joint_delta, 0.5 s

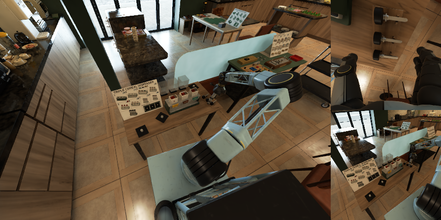R joints 75 69 51 83 119 -57 -119, 614 -546 81, 1 -2 -100, 38 -92 2, 152, tips 0 -92 176, 30 91 178, 0 90 178, -30 124 157. Torso joints 555. Base. Camera 11 181 938, 57 -18 -80, -30 -96 0

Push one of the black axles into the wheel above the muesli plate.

R491487496525455497430477t500516500i500483500m500484500r500501500 B500500500
